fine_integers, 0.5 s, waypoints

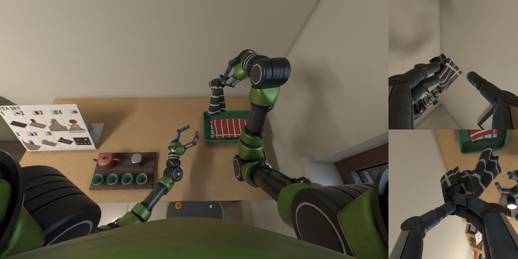R 583 -112 1219, 41 37 -83, -91 11 -40, 0, tips 0 -4 140, 12 8 144, -12 7 144. L 476 24 954, 74 -62 26, 65 76 0, 43, tips 0 31 145, 12 -30 147, -12 -30 147. Base. Camera 98 2 1655, 48 1 -88, 2 -100 0
58306,-11249,121878,-17789,18319,-266,0,0,-448,14030,1151,779,14424,-1152,727,14396,47590,2408,95443,4558,12506,-6030,4337,0,3090,14529,1151,-2957,14662,-1152,-2958,14653,0,0,0

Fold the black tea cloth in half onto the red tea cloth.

57332,-11028,122932,-19161,16435,1717,0,0,1351,12947,1152,-984,13544,-1152,-902,13587,47595,2428,95441,4555,12505,-6030,4321,0,3109,14530,1151,-2980,14661,-1152,-2981,14652,-6,22,2
